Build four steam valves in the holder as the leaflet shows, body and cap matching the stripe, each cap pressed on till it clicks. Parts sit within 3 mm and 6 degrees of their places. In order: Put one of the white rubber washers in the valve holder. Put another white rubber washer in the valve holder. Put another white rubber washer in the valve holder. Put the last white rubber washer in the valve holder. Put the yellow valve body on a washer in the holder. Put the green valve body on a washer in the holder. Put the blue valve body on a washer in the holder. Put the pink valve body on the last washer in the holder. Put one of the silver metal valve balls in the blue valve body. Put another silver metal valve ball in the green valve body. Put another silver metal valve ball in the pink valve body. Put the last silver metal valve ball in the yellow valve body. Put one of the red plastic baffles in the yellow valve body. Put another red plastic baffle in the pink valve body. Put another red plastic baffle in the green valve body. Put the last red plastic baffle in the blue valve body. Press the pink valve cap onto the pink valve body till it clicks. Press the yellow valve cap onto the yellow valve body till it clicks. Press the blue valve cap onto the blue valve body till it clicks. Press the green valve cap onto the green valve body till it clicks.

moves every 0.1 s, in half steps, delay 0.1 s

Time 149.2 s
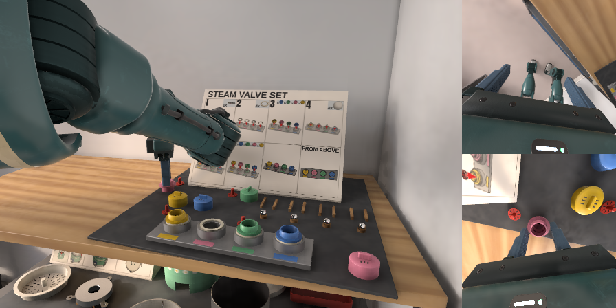C515 R453573446500600500513500401045e488527380 L347524377499600500596500528110e287486335

hold
R500500500500500500483
hold
hold
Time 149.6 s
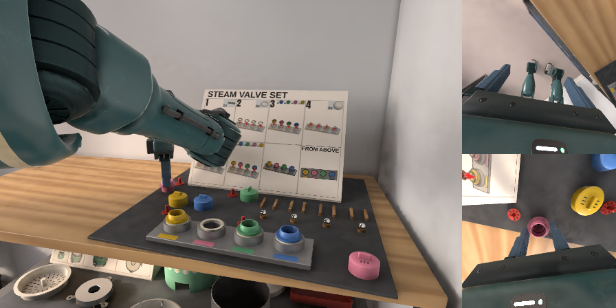C515 R453573446500600500513500401033e488527380 L347524377499600500596500527110e287486335

hold
R500496500
R502482499500500500491
R505466492
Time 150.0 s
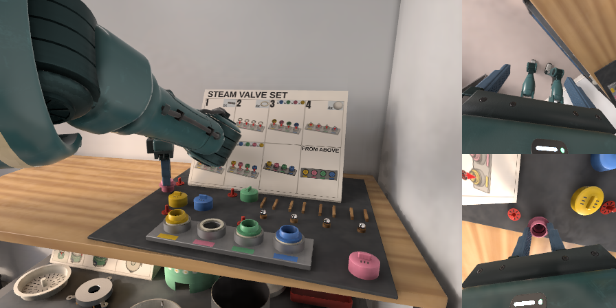C515 R453571446500600500514500401033e488527380 L347524377499600500596500527110e287486335

R518452468
R530446442
R544460421e582480456
R548478410e590476442
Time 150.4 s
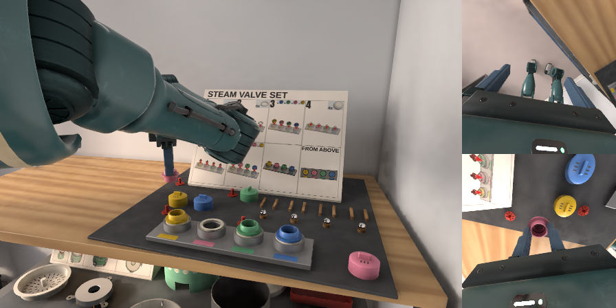C515 R461561433501600501513501401033e500524374 L347524377500600500596500527110e287486335

R551492405496500501500
R553498404
R551500405
R551500405
